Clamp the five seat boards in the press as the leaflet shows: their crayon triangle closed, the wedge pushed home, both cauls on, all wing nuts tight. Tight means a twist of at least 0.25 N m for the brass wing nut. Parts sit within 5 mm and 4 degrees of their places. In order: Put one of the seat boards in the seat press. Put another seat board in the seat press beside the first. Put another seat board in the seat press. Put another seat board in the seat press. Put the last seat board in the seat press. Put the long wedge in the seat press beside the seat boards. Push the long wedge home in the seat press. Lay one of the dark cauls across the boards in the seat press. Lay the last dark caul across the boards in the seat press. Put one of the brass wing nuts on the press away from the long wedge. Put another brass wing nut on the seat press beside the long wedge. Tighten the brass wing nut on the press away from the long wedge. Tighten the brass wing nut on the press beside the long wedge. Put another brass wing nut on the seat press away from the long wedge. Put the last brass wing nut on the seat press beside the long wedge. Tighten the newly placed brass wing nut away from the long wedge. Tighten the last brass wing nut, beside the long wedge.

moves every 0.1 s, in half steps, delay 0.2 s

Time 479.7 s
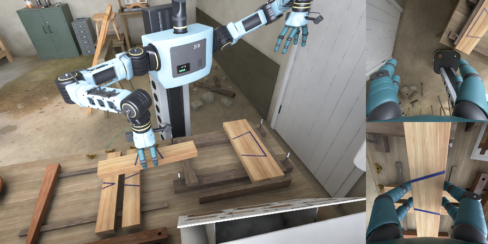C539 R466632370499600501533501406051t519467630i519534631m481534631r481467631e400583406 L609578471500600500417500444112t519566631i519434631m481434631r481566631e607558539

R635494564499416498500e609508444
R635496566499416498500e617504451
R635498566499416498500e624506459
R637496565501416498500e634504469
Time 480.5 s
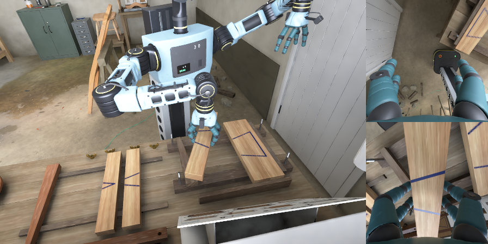C539 R515632391498600501598502482051t519467630i519534631m481534631r481467631e440585388 L610578471500600500417500444112t519566631i519434631m481434631r481566631e607558539

R551548528499468498500
R520542511
R503524503
hold
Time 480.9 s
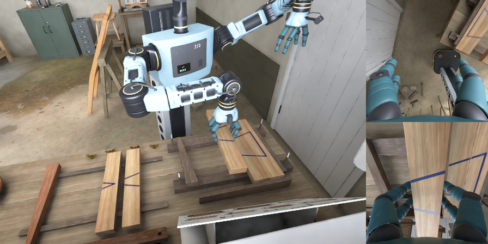C539 R532637399498600501598502518051t519467630i519534631m481534631r481467631e458587389 L610578471500600500417500444112t519566631i519434631m481434631r481566631e607558539

hold
hold
hold
hold
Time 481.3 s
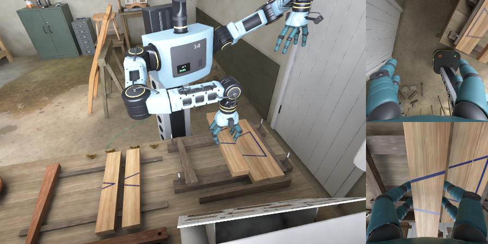C539 R533641399498600500598501519051t519467630i519534631m481534631r481467631e459589390 L610578471500600500417500444112t519566631i519434631m481434631r481566631e607558539

R496498499
R494498500
hold
hold
hold
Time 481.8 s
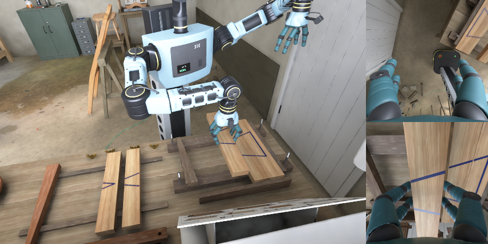C539 R533641399499600500598501519051t519467630i519534631m481534631r481467631e458589390 L610578471500600500417500444112t519566631i519434631m481434631r481566631e607558539

R498508499
R496522499499498498500
R493542498
R491556496
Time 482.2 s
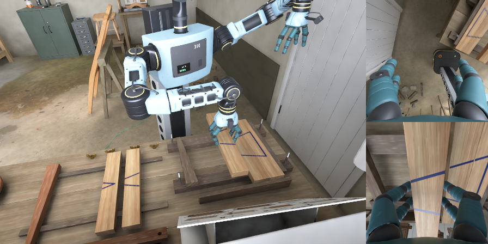C539 R533642399499600500598501519051t519467630i519534631m481534631r481467631e458589390 L610578471500600500417500444112t519566631i519434631m481434631r481566631e607558539

R493562498
R497558497e503520503
R499542496e505512503
R501526496
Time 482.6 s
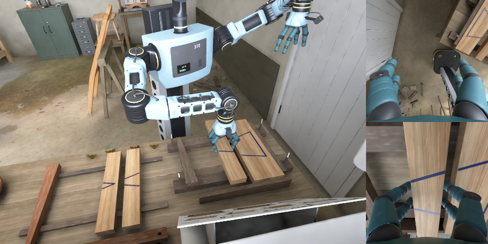C539 R532652398499600500598501520051t519467630i519534631m481534631r481467631e457593390 L610578471500600500417500444112t519566631i519434631m481434631r481566631e607558539

hold
R498502499
hold
hold
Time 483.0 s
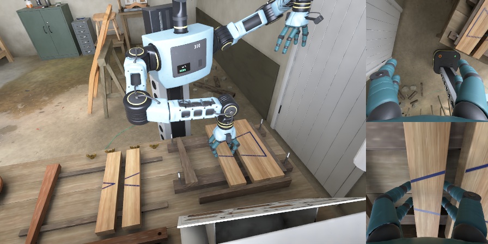C539 R532657397499600500598501520051t519467630i519534631m481534631r481467631e457595390 L610578471500600500417500444112t519566631i519434631m481434631r481566631e607558539

hold
R498502501t500514497i500476494m500476494r500523494
R496502501499500498500t500499500i500499500m500501500r500501500
Rt500498500i500502500m500502500r500498500
R496500499501500496500t500496500i500504500m500504500r500496500
R496500499503500495500i500503500m500503500
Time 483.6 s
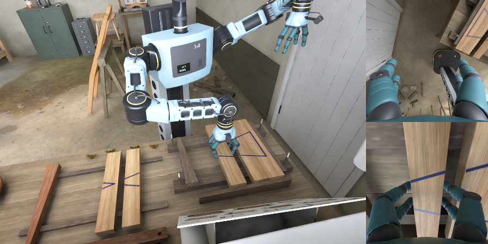C539 R532657397500600500598500520054t519466630i519536631m481536631r481466631e457595390 L610578471500600500417500444112t519566631i519434631m481434631r481566631e607558539

R496498499502500493500
R494494500504500484500
R494490500504500476500t500499500m500500501r500498500
R494488502506500469500m500499500
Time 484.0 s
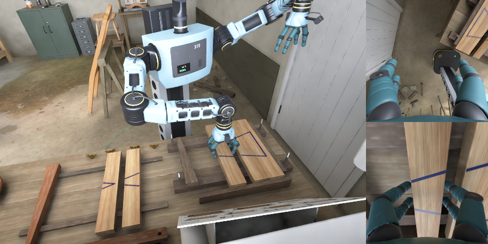C539 R532657397505600501598495520060t519463630i519539631m481539631r481463631e454595390 L610578471500600500417500444112t519566631i519434631m481434631r481566631e607558539

R498486501507500471500m500499500r500499500
R509490504505500480500i500499500
R522494505503500489500t500499501
R531498508
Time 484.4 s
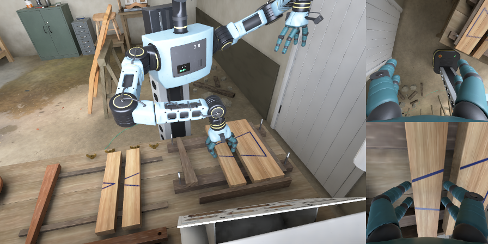C539 R532655397520598504596480519061t519462630i519539631m481538631r481462631e446596390 L610578471500600500417500444112t519566631i519434631m481434631r481566631e607558539

R535498507
R533496508
R529496507t500502500
R518496506t500501500i500498500m500498500r500502500
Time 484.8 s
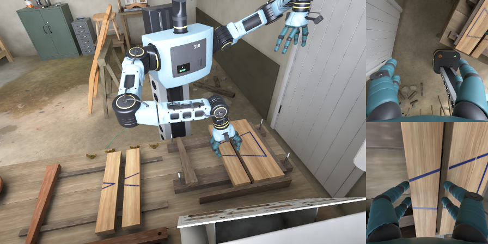C539 R537655398523597505595477519063t519460631i519539631m481538631r481460631e448597390 L610578471500600500417500444112t519566631i519434631m481434631r481566631e607558539

Rt500504500i500493500m500493500r500507500
Rt500507499i500489499m500489499r500512499
Rt500508499i500489499m500490499r500513499
Ri500493499
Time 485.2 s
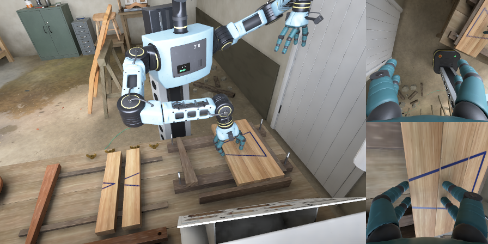C539 R540655399523597505595477519060t519460631i519536631m481535631r481459631e452597390 L609578471500600500417500444112t519566631i519434631m481434631r481566631e607558539

R502496501t500504500i500499500m500499500r500507500
R497486503t500501500i500503500m500501500r500502500
R492474502498500501500t500498500i500505500m500504500r500498500
R490462501498500509500t500496500i500507500m500506500r500496500
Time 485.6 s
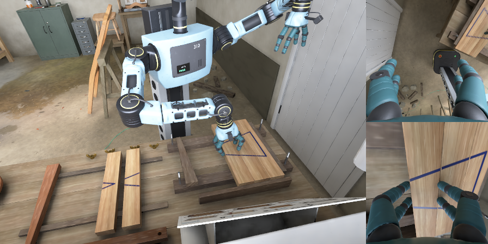C539 R540655399523597505595476519050t519461631i519528630m481529630r481461631e452597390 L609578471500600500417500444112t519566631i519434631m481434631r481566631e607558539

R487458497496500518500
R460466488495500520500t500499500i500508500m500509500r500499500e498470494
R426480478496500518500t500501500i500507501m500507501e463474493
R397492469497500513500
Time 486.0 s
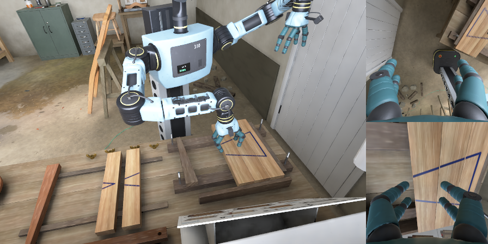C539 R538648398517598504597483519060t519458631i519534630m481534630r481458631e453595390 L610578471500600500417500444112t519566631i519434631m481434631r481566631e607558539

R381498465
R375500465500500506500
R373500465500500506500m500501500
R375500465500500506500
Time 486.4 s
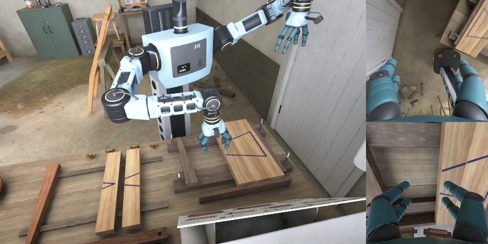C539 R518647392510599502597490520065t519459631i519540631m481540631r481459631e436591389 L610578471500600500417500444112t519566631i519434631m481434631r481566631e607558539

R376498462500500506500
R376500460500500506500
R377502458500500506500
R379500457500500506500
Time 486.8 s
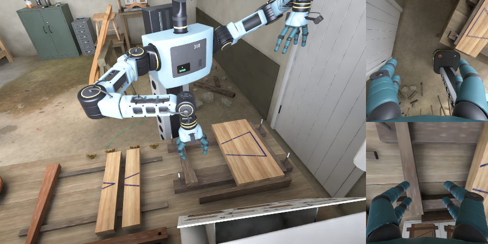C539 R499647386508600501598492520065t519459631i519540631m481540631r481459631e421589393 L610578471500600500417500444112t519566631i519434631m481434631r481566631e607558539

R381496457500502506500
R381498455500500506500
R380502453500500506500
R380504453
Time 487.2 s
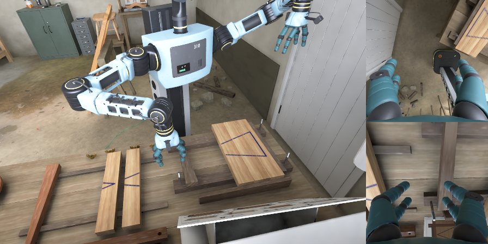C539 R478646378505600501598495519065t519459631i519540631m481540631r481459631e405586402 L609578471500600500417500444112t519566631i519434631m481434631r481566631e607558539

R381502455497500505500
R390498459498500507500
R401496460
R423496468
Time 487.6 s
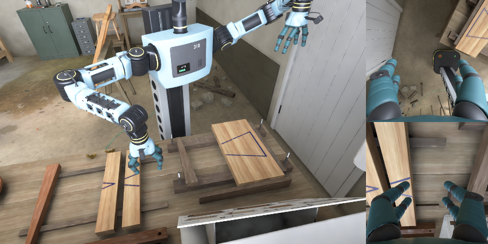C539 R457647370503600501598497520065t519459631i519540631m481540631r481459631e394583412 L609578471500600500417500444112t519566631i519434631m481434631r481566631e607558539

R445498479
R468500490
R487500497499502502500
hold
